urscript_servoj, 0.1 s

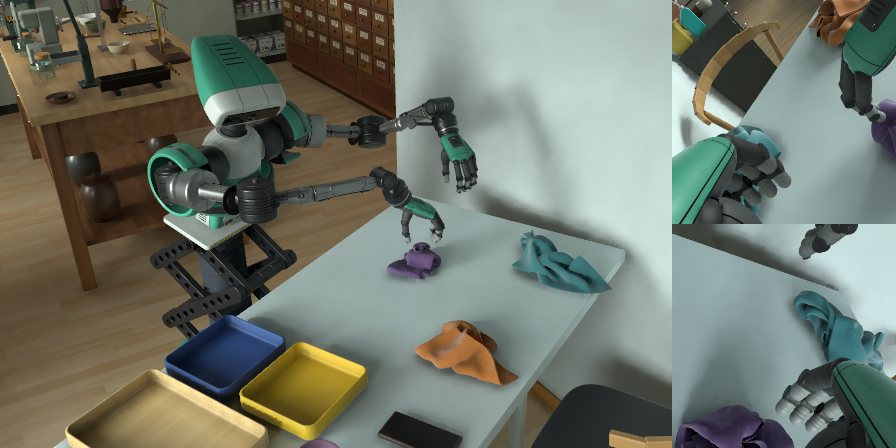R joints 110 6 -95 68 -93 51 -165, 612 144 101, 0 0 -100, 64 77 0, 51, tips 15 14 124, 21 80 125, 4 80 125, -13 80 122, -27 82 109. L joints 76 58 -33 89 79 -83 -10, 613 327 185, 1 0 -100, -86 50 -1, 59, tips 15 -9 124, 21 -84 125, 4 -84 125, -13 -84 122, -27 -87 110. Torso joints 141. Base. Camera 1501 -1344 1075, -55 69 -47, 80 60 -6
servoj([1.9217, 0.1024, -1.6661, 1.1935, -1.6157, 0.8950, -2.8785]) # right
rq_move(118) # right
set_thumb([0.015, 0.014, 0.124]) # right
set_index([0.021, 0.080, 0.125]) # right
set_middle([0.004, 0.080, 0.125]) # right
set_ring([-0.013, 0.080, 0.122]) # right
set_little([-0.027, 0.082, 0.109]) # right
servoj([1.3235, 1.0093, -0.5841, 1.5542, 1.3757, -1.4418, -0.1793]) # left
rq_move(97) # left
set_thumb([0.015, -0.009, 0.124]) # left
set_index([0.021, -0.084, 0.125]) # left
set_middle([0.004, -0.084, 0.125]) # left
set_ring([-0.013, -0.084, 0.122]) # left
set_little([-0.027, -0.087, 0.110]) # left
set_torso([0.141])
set_base([0.000, 0.000, 0.0000])

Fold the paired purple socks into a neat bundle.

servoj([1.9061, 0.0810, -1.6829, 1.1775, -1.6406, 0.8742, -2.8600]) # right
rq_move(117) # right
set_middle([0.004, 0.081, 0.125]) # right
set_thumb([0.015, -0.010, 0.124]) # left
set_middle([0.004, -0.083, 0.125]) # left
set_ring([-0.013, -0.085, 0.122]) # left
set_little([-0.028, -0.086, 0.110]) # left
set_base([0.000, 0.000, 0.0001])
